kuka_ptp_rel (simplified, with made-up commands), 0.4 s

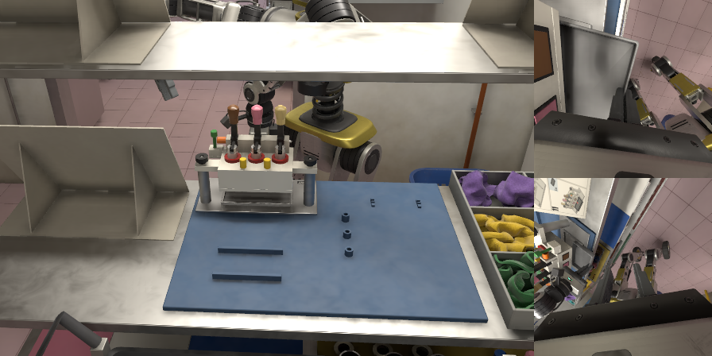R joints 116 76 -109 116 -58 77 44, 364 -242 1055, -2 47 -88, -13 -88 -46, 36. L joints 125 6 -134 122 -72 41 42, 308 44 920, -1 0 -100, -78 -62 1, 2. Torso joints 430. Base. Camera 1169 859 1637, -62 -57 -54, -67 74 -2

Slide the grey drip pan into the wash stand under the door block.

L: PTP_REL {A1 -0.21, A2 0.57, A3 -0.20, A4 -0.45, A5 0.16, A6 0.32, A7 -0.99}
L: GRIP(0.0)
